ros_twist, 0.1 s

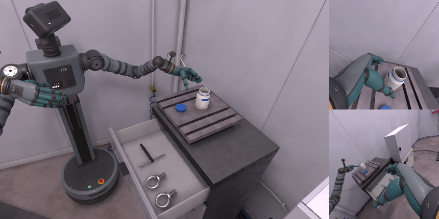R 358 -38 546, -31 80 -52, 92 38 4, 96, tips 15 -12 123, 21 106 124, 4 106 125, -13 107 122, -28 104 102. L 398 613 409, 79 23 -57, 28 -96 0, 96, tips 15 12 123, 21 -106 124, 4 -106 125, -13 -107 122, -28 -104 102. Camera 1119 -20 1017, -64 41 -65, 50 86 4

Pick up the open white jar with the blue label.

right_twist: {linear: {x: 0.000, y: 0.000, z: 0.000}, angular: {x: 0.00, y: 0.00, z: 0.00}}
right_gripper: {position: 0.096}
right_thumb: {thumb_x: 0.000, thumb_y: 0.000, thumb_z: 0.000}
right_index: {index_x: 0.000, index_y: 0.000, index_z: 0.000}
right_middle: {middle_x: 0.000, middle_y: 0.000, middle_z: 0.000}
right_ring: {ring_x: 0.000, ring_y: 0.000, ring_z: 0.000}
right_little: {little_x: 0.000, little_y: 0.000, little_z: 0.000}
left_twist: {linear: {x: 0.067, y: 0.026, z: -0.053}, angular: {x: 0.00, y: 0.00, z: 0.00}}
left_gripper: {position: 0.096}
left_thumb: {thumb_x: 0.000, thumb_y: 0.000, thumb_z: 0.000}
left_index: {index_x: 0.000, index_y: 0.000, index_z: 0.000}
left_middle: {middle_x: 0.000, middle_y: 0.000, middle_z: 0.000}
left_ring: {ring_x: 0.000, ring_y: 0.000, ring_z: 0.000}
left_little: {little_x: 0.000, little_y: 0.000, little_z: 0.000}
